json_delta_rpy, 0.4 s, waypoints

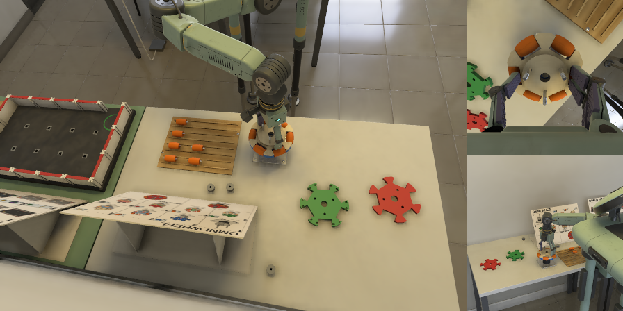R 683 81 97, 0 -1 -100, -87 -50 0, 89. Base. Camera 1153 135 838, -45 -18 -88, -17 98 -12

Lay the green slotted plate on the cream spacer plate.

{"arm": {"position": {"x": 1.1, "y": 4.0, "z": 21.4}, "rotation": {"roll": 0.4, "pitch": 0.1, "yaw": -0.5}}}
